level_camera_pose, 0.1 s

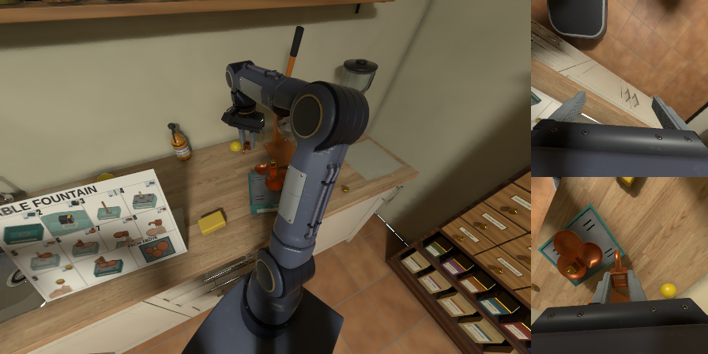R -61 407 526, 0 100 0, -92 0 39, 25. L -574 425 -154, 0 100 0, -59 0 -81, 110. Base. Head -54 48. Camera 638, 0 74 67, 100 0 0
R485602382500600500408500539025 L357606212500600500441500419110 B500500500 E500500

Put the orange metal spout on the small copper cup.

R488602380500600500416500554001
